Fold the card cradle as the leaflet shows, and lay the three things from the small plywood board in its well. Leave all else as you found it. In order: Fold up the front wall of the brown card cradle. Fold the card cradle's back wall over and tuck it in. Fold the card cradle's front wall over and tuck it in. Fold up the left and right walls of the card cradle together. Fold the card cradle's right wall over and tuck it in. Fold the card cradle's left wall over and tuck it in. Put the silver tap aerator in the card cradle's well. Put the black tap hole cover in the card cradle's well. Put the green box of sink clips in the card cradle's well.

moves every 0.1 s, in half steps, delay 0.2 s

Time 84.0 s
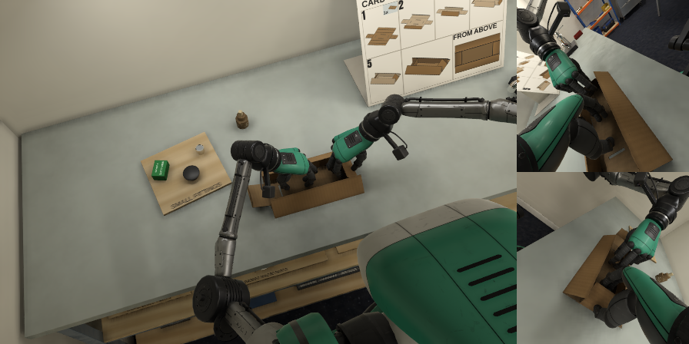C560 R535766400505600502403506475023t515529624i524566625m507567625r490541557l478541552e629691377 L502765390500600501403501475038t516479624i523426625m506426625r490459561l479460555e458737308

R492518497t500501500i500505501m500504501 L492484497r500500502l500500502
L490466499r500500502l500500502
L482446498t500501500r500500502
Rt501504499i501508502m501506502 L466436493
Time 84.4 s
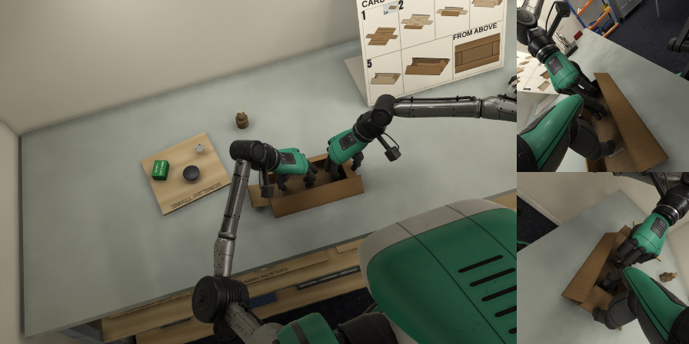C560 R534766400511599503404512476025t514524625i524564624m506566624r490541558l478541553e625689378 L501761389501600500403501475047t515484624i523422625m506422625r490459564l478460558e458736309

Rt501505499i501509502m501507502 L439438488499500496500r500501501l501501501
Ri501511502 L413450482501500490500r500501501
Rt501506499i500512503m501508503 L396466476503500486500
Ri500513503m501508503 L389478473503500486500
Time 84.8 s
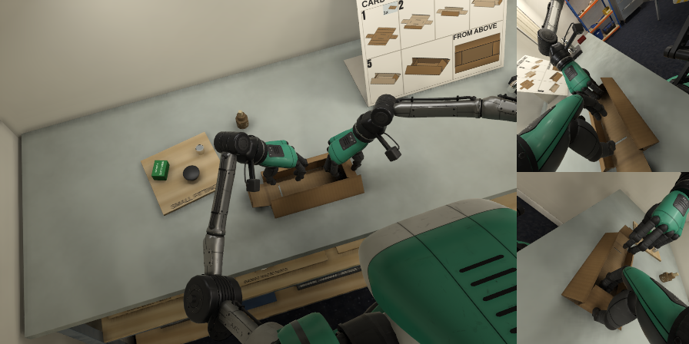C560 R534766400511599503404511476026t515525624i524564624m507567624r490541558l478541553e625689378 L490749386503600501403504475048t515484624i523422625m506422625r490460565l479461559e453731307

Rt501506499i501513503m500508503 L385486472502500488500
Ri501513502 L393492473501500492500
Rm500507502 L430496483
Rt500503499i501512501
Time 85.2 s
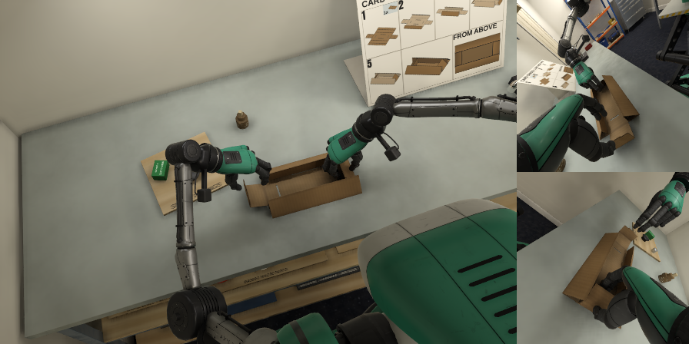C560 R534765400510599503404511476026t515529624i523569626m507571626r490541558l478541553e625690378 L466745380512599503404513475048t515484624i523422625m506422625r490460566l479461560e446729300

Ri502512501 L497502503
Rt500501499
hold
Rm500504502
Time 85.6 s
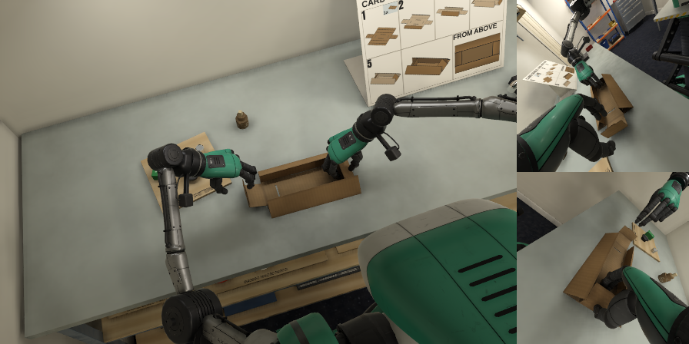C560 R534765400510599503404510476026t515530623i524570625m507572625r490541558l478541553e625690378 L465745379512599503404512475048t515484624i523422625m506422625r490460566l479461560e445728299

Rt500499500m500503502
Rt500496501i501505501m499500501r500499508l501498507 L498504506
Rt500498501i500501500m499499500
Rt500504500i500497499m499497499r500500504l501500503
Ri500497499m500497499r500501498l500501498
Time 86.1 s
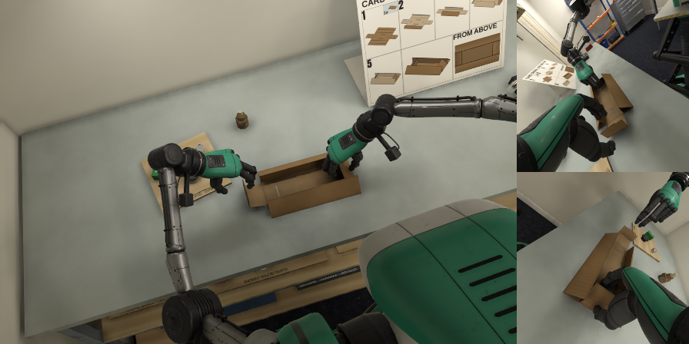C560 R533766400510599503404510476027t515527624i523568625m506570625r490540565l479539559e625690378 L464746380512599503404512475048t515484624i523422625m506422625r490460566l479461560e446728299

Ri500498500r500500497
Rm500499500r500500497l500500498
Rr499500497l500500498 L485504501501502498500t500494500i500505500m500505500
Rl500501498 L461514497502502494500t500489500i500511500m500510500
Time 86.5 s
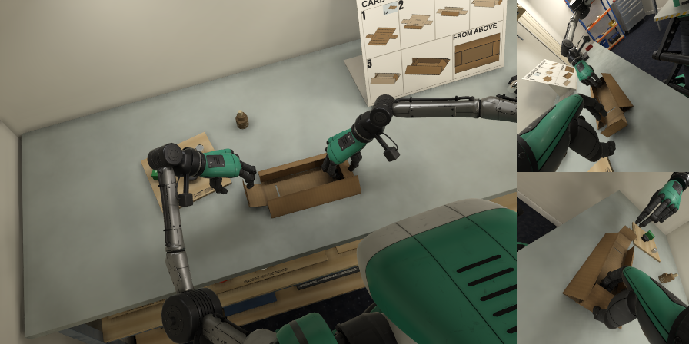C560 R533766400510599503404511476025t515528624i523568624m506568624r491540562l479540556e625690379 L464745380512599503404512475048t515484624i523422625m506422625r490460566l479461560e446728299

Rr500501498l500501498 L451530496501500490500t500488500i500511500m500511500
Rl500501498 L461550496503500486500t500497500i500501500m500501500
Rt500504499r500501498 L480564497503500484500t501486496i499506498m500506498r500500498l500500498
Rt500503499i500499500m500501500 L492568499504500482500t500498500i500503500m500504500r500500501l500500501
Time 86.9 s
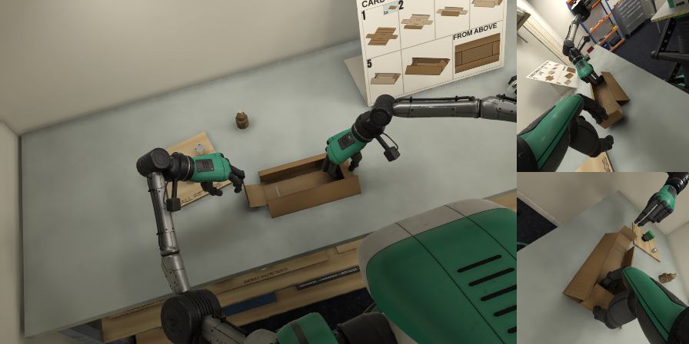C560 R533766400510599503404511476025t515528624i523568624m506568624r490541559l478541554e625690379 L457751379518598504405519476027t515474624i523432625m506431625r490460566l479461560e445729298

Ri500499501r500501500 L501560503504500482500t501490498i500506499m500505499r500500499l500500499
L509546505506500483500t499505502i501498501m500499501r500500501l500500501
Rt501505499i500498500m500499500 L521528507504500487500t500499500i500500501m500501500
Rm500499500 L528510510503500492500t501489497i499506499m500507499r500500499l500500499
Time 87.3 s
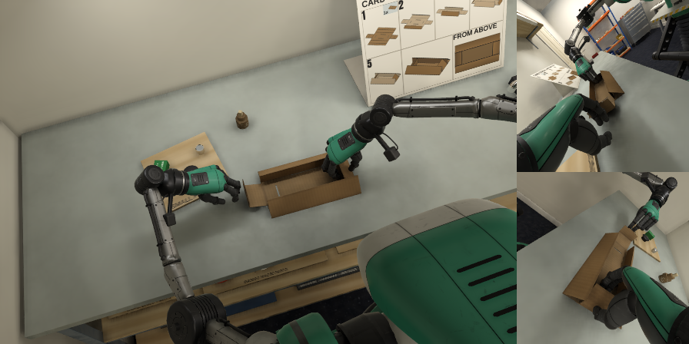C560 R533766400510599503404511476026t515527624i523568625m506569624r490542559l478541553e625690379 L458763379531595508408532477019t515468624i524435625m506435624r490460565l479461559e448734297

Ri500498500r500500499 L534494511500500500500t500499500i500501500m500501500r500500501l501500500
L536480512498500506500t499506501m500498501l500500501e498498499
L539472511497500509500m500495502l500500501
L540468511496500511500m500496502
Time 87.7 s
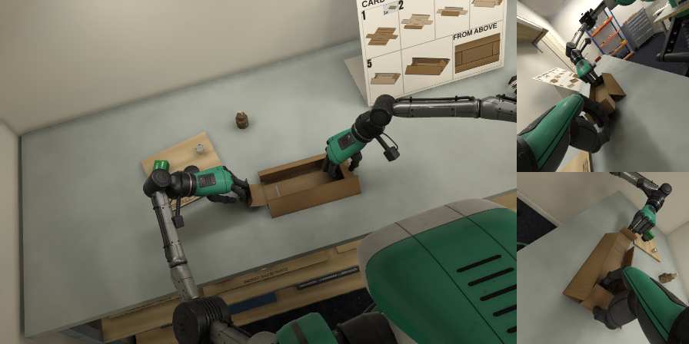C560 R533766400510599503404511476025t515527624i523568624m506568624r490542558l478541553e625690379 L463762381532594508408533477014t515466623i523437625m506438624r490460566l479461559e449735297

L544474513496500511500i500498501m500495503
L548482514497500509500m501494502
L550490515497500508500i501498501m501494502
L553494518i500499500
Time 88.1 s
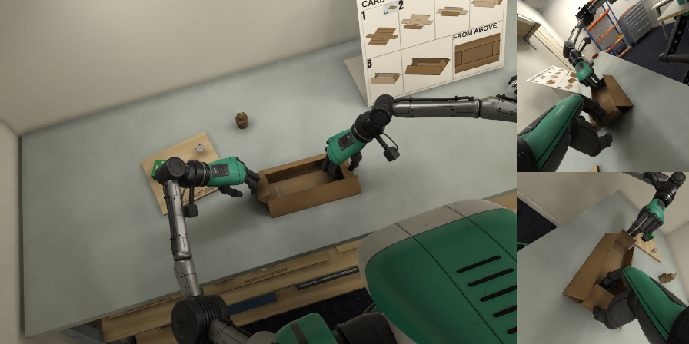C560 R533766400510599503404511476025t515527624i523568624m506568624r490542558l478541553e625690379 L473756383524597506406525476022t514471624i523435626m506435626r490460566l479461560e449734299

L551494517499500504500
L548494514499500504500i500501499m500499500
L540496513497500509500i500501500
Rt500504499 L532502511495500521500m500501499
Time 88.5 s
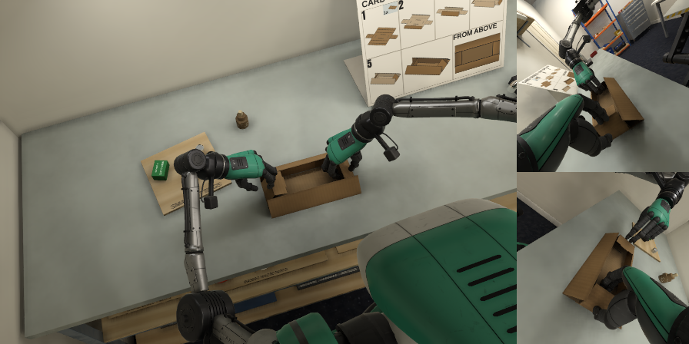C560 R533766400510599503404510476025t515528624i523568624m506568624r490542558l478541553e625690379 L482754385521598505405522476023t514472624i524435625m507432626r490460566l479461560e451735301

L520512509492500529500m500502499
L509524503493500527500m500503499
L503532503494500525500
L506536502492500529500
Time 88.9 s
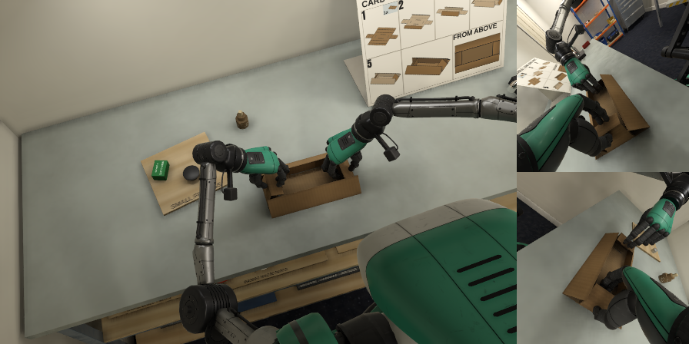C560 R533766400510599503404510476025t515528624i523568624m506568624r490542558l478541553e625690379 L485758386504600501403504476022t514472624i524435626m507434625r490460566l479461560e453734305

L513532506491500533500
L518530508491500533500
Rt500505499 L516526508494500525500t501499500
L509522503495500515500
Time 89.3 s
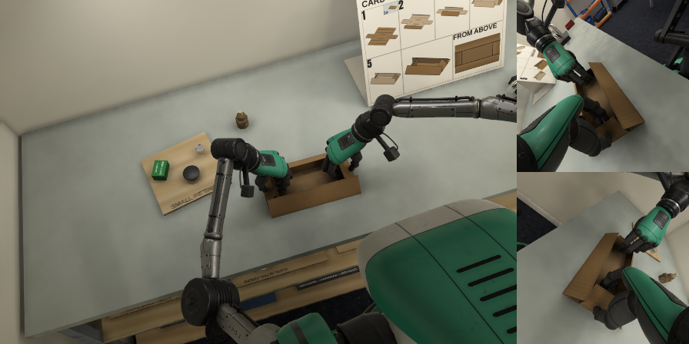C560 R533766400510599503404511476025t515527624i523568624m506568624r490542558l478541553e625690379 L487763387484599496404484476023t514472624i524435626m507435625r490460566l479461560e455732308

L498520499501500498500t501497500
L484520497504500480500
L475520494506500470500t501494499i500501500m499501500r500500499
L468518494505500472500t501490498i500503499m499503499r500500498l500500498
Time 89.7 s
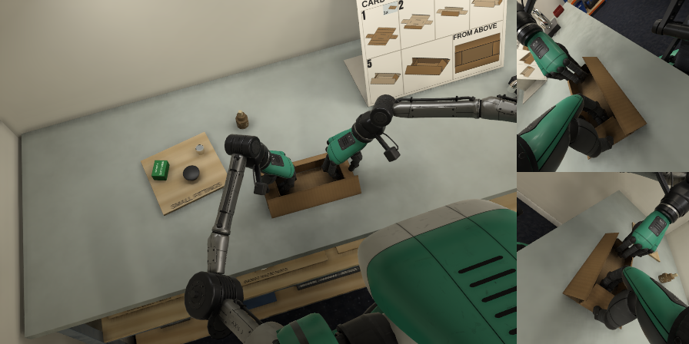C560 R533766400510599503403510476025t515528623i523568624m506568624r490542558l478541553e625690379 L487764387483598497404483476025t515475625i523436625m507435625r490460566l479461560e455733308

R506518500499498496500 L472516495504500482500t501492498i500505499r500500497
Lm500505498r500500497l501500497
L486514497i499509498m500508497r500500497
Rm500499500l500500499 Lt500496499i499510498m500509497r500500497l501499497
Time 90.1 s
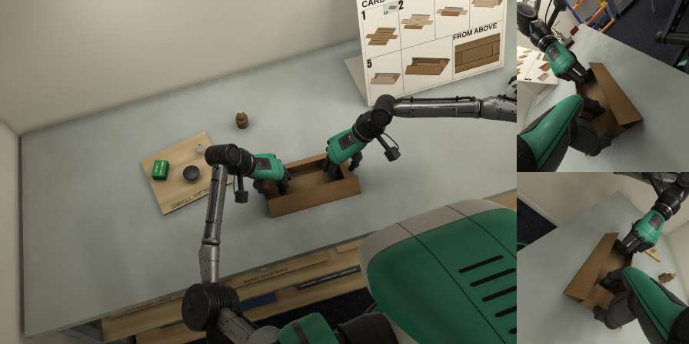C560 R533766400510599503404510476025t515529623i523569625m506568624r490542558l478541553e625690379 L485765386497600500403497476023t515469623i524432626m506432626r491460563l479461557e453735304

Lt500495499i499511497m500510497
R504516501t500502500i500498500 L488512498497500501500t500496499i499509498m500508497l500500499
R502504501499500502500t500501500i500499500m500499500l500500501 L494502500t500499500i500503500m500503500r500500501l500501501
R499488502497500508500t500499500i500501500m500501500 L500486500497500503500t500501500i500499500m500499500
R499462502497500508500t500498500i500502500m500501500 L502462501t500502500i500498500m500498500
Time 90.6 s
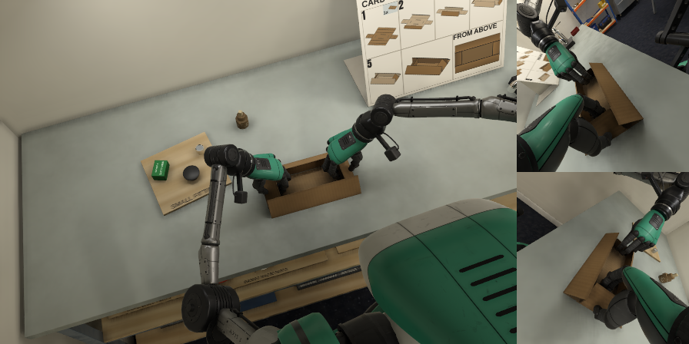C560 R533766400510600503404510476025t515529623i523569625m506569625r490542558l478541552e625690378 L485765386497600499403497476023t515469623i524432626m507432626r491460561l479461555e453735304

R504440499498502506500m500501500 L503440499499498502500t500502500i500498500m500498500
R522428491499506504500i500501500e537470483 L485430489500492500500t500502500i500497500m500497500e480474497
R544430481501514504500i500498500e560468472 L464432475501484498500t500504501r500500502l500500502e468476477
R569436470501524503500t500497500i500499500r500499502l501499502 L435440461501474496500t500505500m499499499
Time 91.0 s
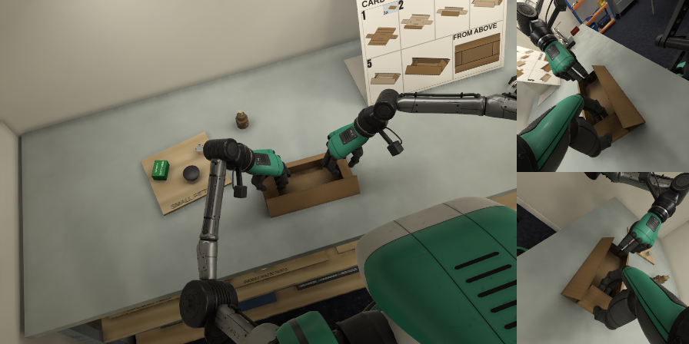C560 R534756399505600501403505477028t515527623i523571625m506570625r490542558l478541553e630688376 L484755386495600498404495474028t515472623i524429626m507429626r491460562l479461556e452731306

R587446460499532502500t500496500i500500501m500501500r500497503l501498503 L419450452501466496500t500504500i499500499
R599454455499534502500t500496501i500502501r500497504l500499502 L409456444501460496500t500503500r499500502l500500502
R600456453499536502500r500498503l500500502 L408456442501460496500t500502501
R602454454499536502500r500500502l500500502 L405456443501460496500
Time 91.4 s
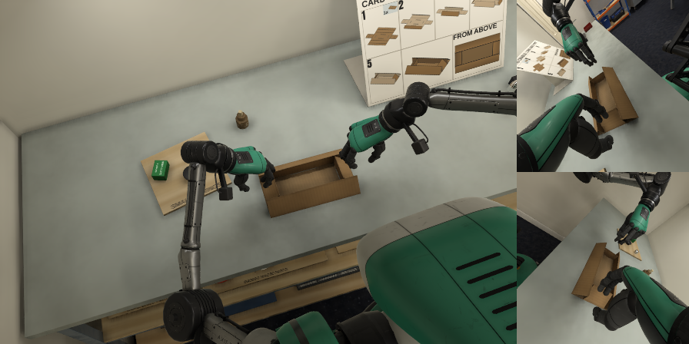C560 R548745393502600501400503494031t515524623i523570625m506571625r490540560l478539555e651686364 L471745378498600499410497457033t515476623i524428626m506428625r491460564l479461558e443729294

R595458456499534502500m500501501r500500502 L412460447501464496500r500500501
R562474472497522501500l501500502 L442474466501476498500
R525490489498508499500r500500502
R504500501l500500502
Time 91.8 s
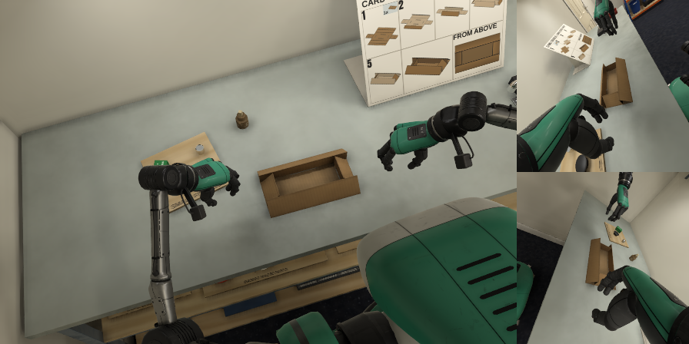C560 R566736384499600501402499518034t515522624i523571626m506572625r490539563l478539557e668695346 L453736368501600500425501434035t515478624i523428625m506428625r490460566l479461559e436725280

Rr500501501l500500501
Rr500501501
R501500498
hold
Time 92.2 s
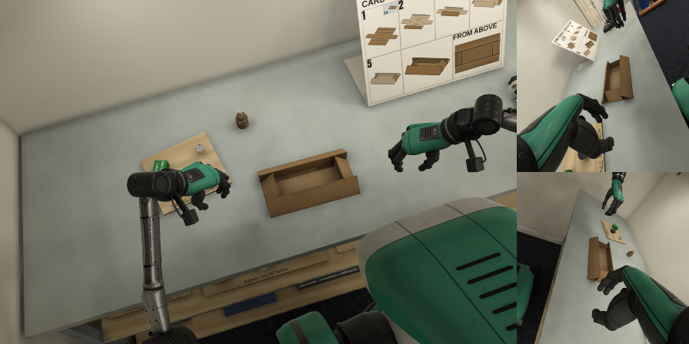C560 R568736384500600500402500519034t515522624i523571626m506572626r490539565l479539559e668695345 L452736367501600500426500433035t515478624i523428625m506428625r490460566l479461560e436725280

R503500497 L501498496
R503500497 L501498496
R503500497
hold
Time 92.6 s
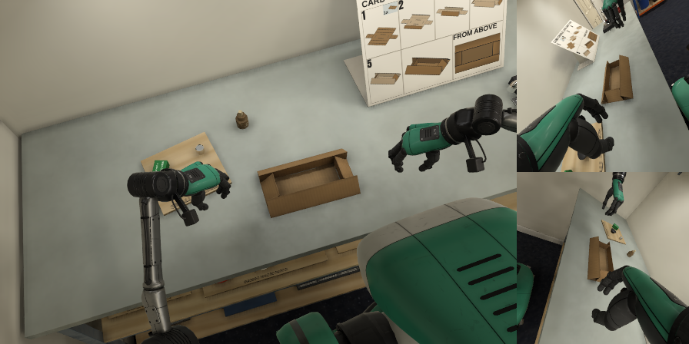C560 R568736383500600500402500519034t515522624i523571626m506572626r491540566l479539559e668695345 L452736367501600500426500433035t515478624i523428625m506428625r490460566l479461560e436725279

hold
hold
B500500497
B500500485
B501500466
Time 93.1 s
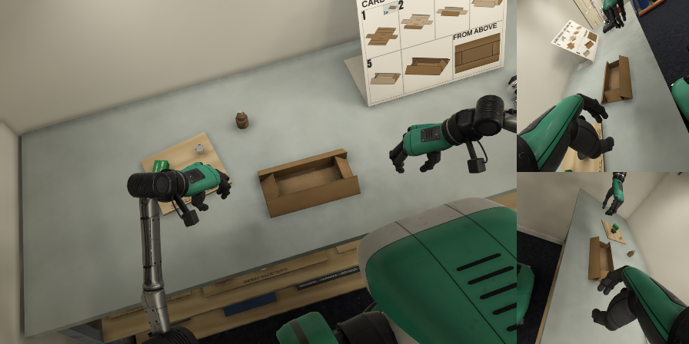C560 R568736383500600500402500519034t515522624i523571626m506572626r491540566l479539559e668696344 L452736367501600500426500433035t515478624i523428625m506428625r490460566l479461560e436725279

B501500450
B501500441
B501500440
R500498498 B502500448
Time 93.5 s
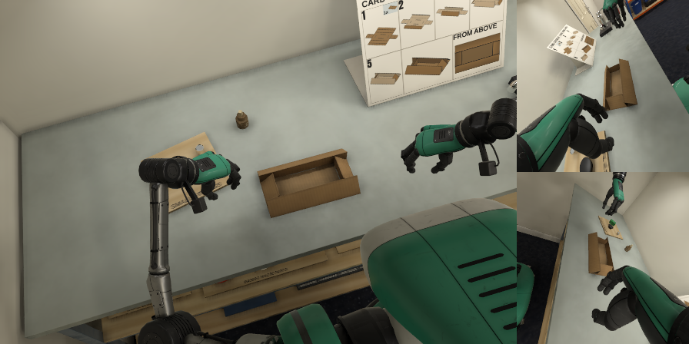C560 R579736381500600500404500528034t515523624i523571626m506572626r491540566l479539559e676696331 L462736377501600500419500441035t515478624i523428625m506428625r490460566l479461560e437725294

B501500464
B500500483
hold
hold
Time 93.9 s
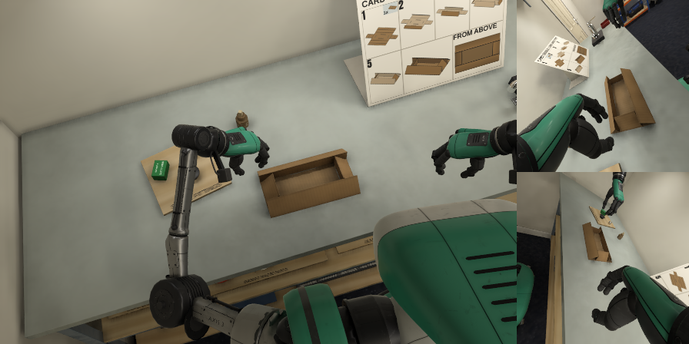C560 R593736378500600500409500541034t515523624i523571626m506572626r491540566l479539559e681696318 L476736389500600500412500452035t515478624i523428625m506428625r490460566l479461560e440725308

hold
hold
E503500
E521500
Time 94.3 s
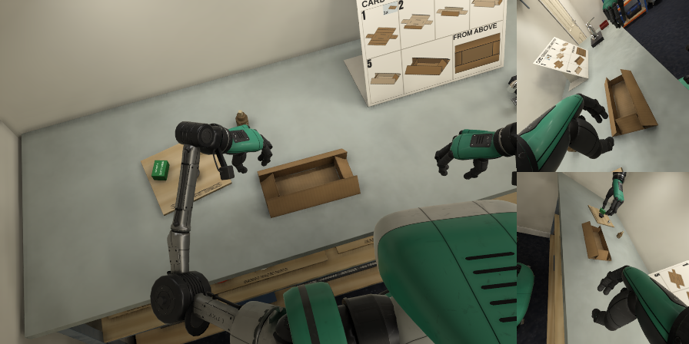C560 R592736378500600500409500541034t515523624i523571626m506572626r491540566l479539559e681696318 L476736389500600500412500452035t515478624i523428625m506428625r490460566l479461560e440725308

E551501
E586502
E612502
E622502
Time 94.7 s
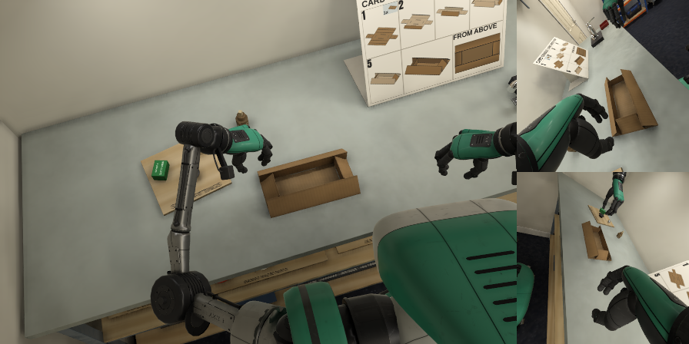C560 R592736378500600500409500541034t515523624i523571626m506572626r491540566l479539559e681696318 L476736389500600500412500452035t515478624i523428625m506428625r490460566l479461560e440725308

E611502
E582502
hold
hold
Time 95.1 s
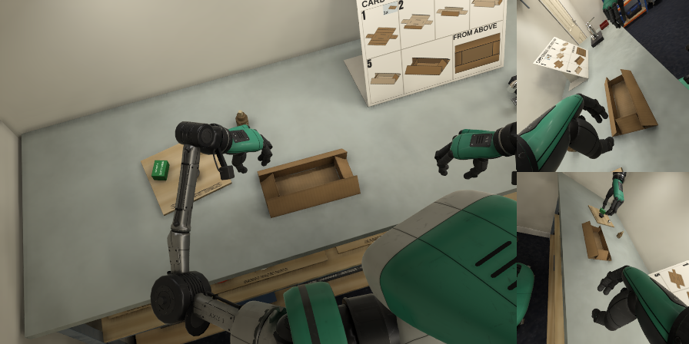C560 R592736378500600500409500541034t515523624i523571626m506572626r491540566l479539559e681696318 L476736389500600500412500452035t515478624i523428625m506428625r490460566l479461560e440725308

hold
hold
hold
hold
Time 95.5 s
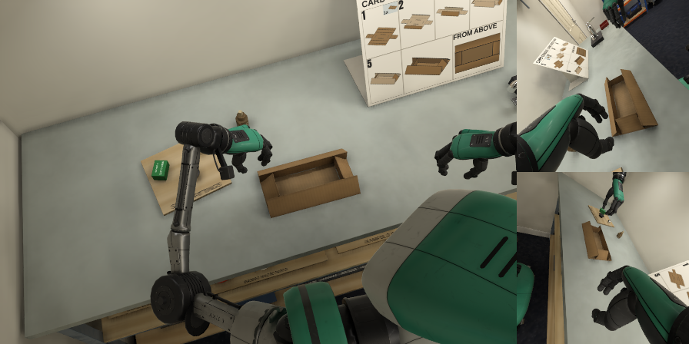C560 R592736378500600500409500541034t515523624i523571626m506572626r491540566l479539559e681696318 L476736389500600500412500452035t515478624i523428625m506428625r490460566l479461560e440725308

hold
L469506523500482500500t500505500i500495500m500495500
L438514546500464500500
L418518560500454500500
L420518561501452501500
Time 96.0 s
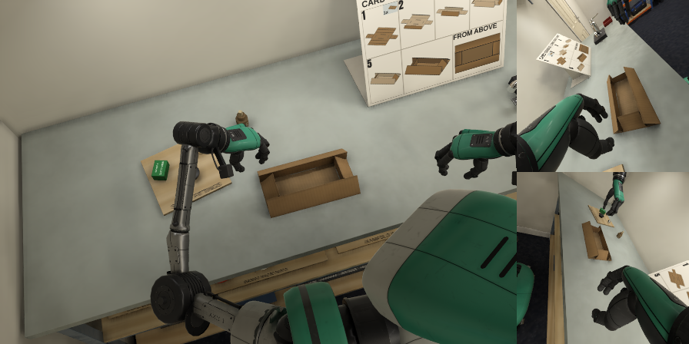C560 R592736378500600500409500541034t515523624i523571626m506572626r491540566l479539559e681696318 L468738395501600499421500439043t515482624i523424625m506424625r490460566l479461560e440725308

L420516561501452501500
L421516560501452501500
L421516560501452501500
L421518560501454501500
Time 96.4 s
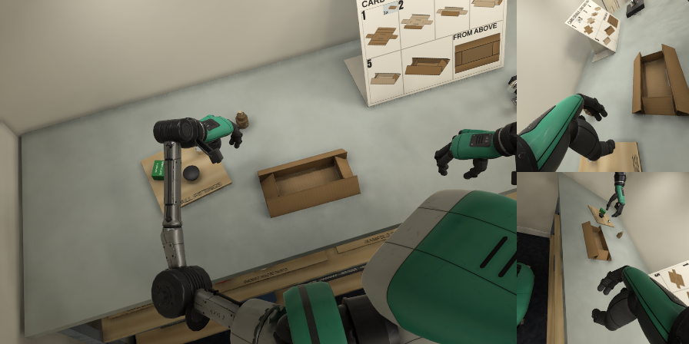C560 R592736378500600500409500541034t515523624i523571626m506572626r491540566l479539559e681696318 L454741406501600499441500419045t515483624i523423625m506423625r490460566l479461560e441723311

L420518561501454501500
L424516557501456501500
L452510537503470503500
L480502514
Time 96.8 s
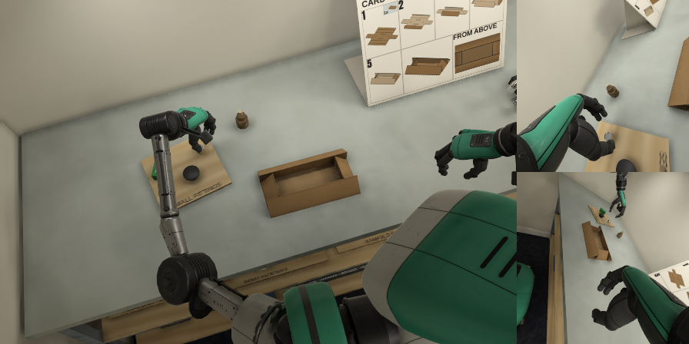C560 R592736378500600500409500541034t515523624i523571626m506572626r491540566l479539559e681696318 L439745418501600499469499405045t515483624i523423625m506423625r490460566l479461560e444721318

L497498503
hold
hold
L496528501
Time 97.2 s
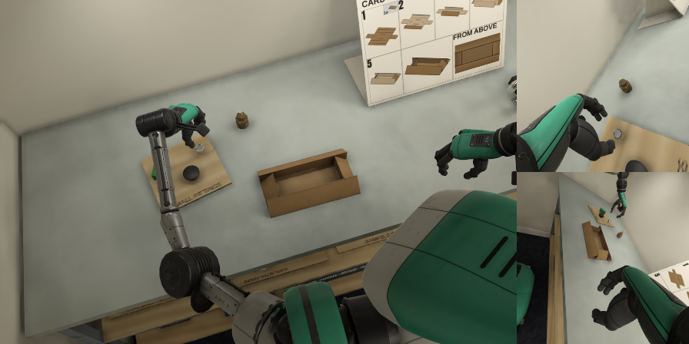C560 R592736378500600500409500541034t515523624i523571626m506572626r491540566l479539559e681696318 L436745420500600500474500403045t515483624i523423625m506423625r490460566l479461560e445721319

L493554501
L496570501
L499562501
L500552500
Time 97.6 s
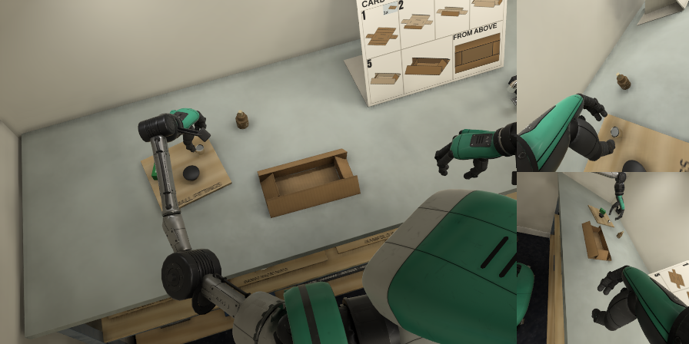C560 R592736378500600500409500541034t515523624i523571626m506572626r491540566l479539559e681696318 L436755420500600500474500403045t515483624i523423625m506423625r490460566l479461560e445724318

L499538499
L500520500
hold
hold
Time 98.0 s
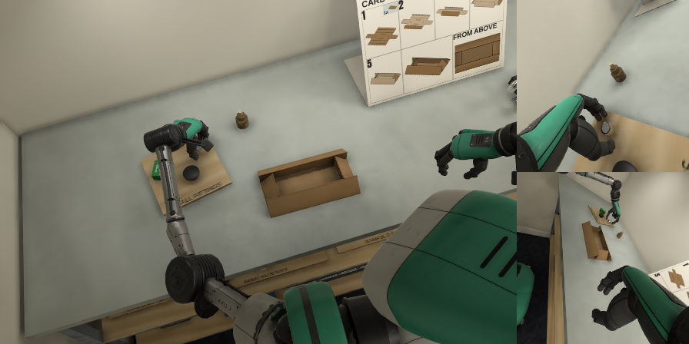C560 R592736378500600500409500541034t515523624i523571626m506572626r491540566l479539559e681696318 L435762420500600500475500403045t515483624i523423625m506423625r490460566l479461560e446726317

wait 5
L500498503t500493500i500505500m500505500
Lt500487500i500511500m500511500
L500500500t500487500i500512500m500512500
Lt500488500i500512500m500512500
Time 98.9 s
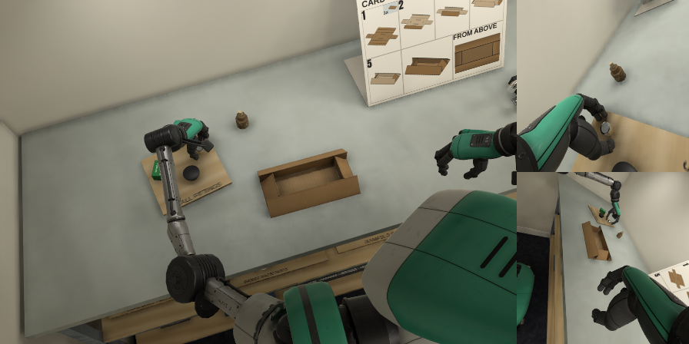C560 R592736378500600500409500541034t515523624i523571626m506572626r491540566l479539559e681696318 L435762421500600500474500403034t515477625i523428625m506428625r490460566l479461560e447726318

Lt500495500i500506500m500505500
Lt501496498i500501499m500501499r500499499
Lt502489496i499503498m500502498r500500497l501500498
Lt502484494i499506497m500505497
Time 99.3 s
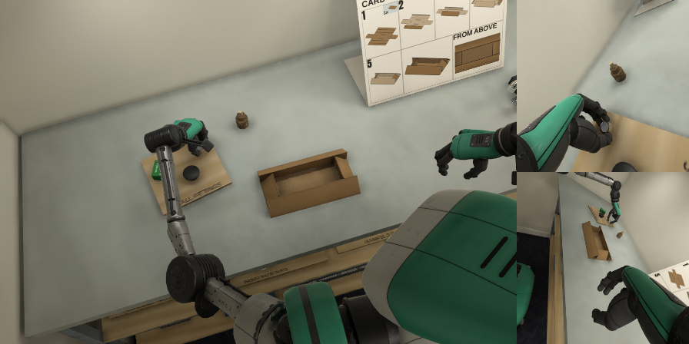C560 R592736378500600500409500541034t515523624i523571626m506572626r491540566l479539559e681696318 L435762420500600500474500403019t514470625i524436626m506437626r490460566l479461560e446726318

L500490500t502486495r500500497l501500497
L500472500t501486496i499510498m500507498r500500497
L507452499t501487496r500500497l501500497
L518438493500504500500m500507497r500500497
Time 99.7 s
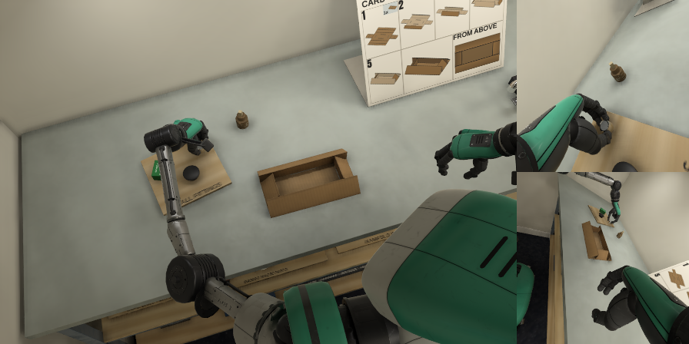C560 R592736378500600500409500541034t515523624i523571626m506572626r491540566l479539559e681696318 L435760420500600500474500403016t515467623i524435625m506437625r490460562l479461556e446726318

L544440481500514500500r500500497l500500498
L575452470500530500500r500499497l500500498e487496482
L602466460497540500500
L614470456497544500500m500506498l500499498
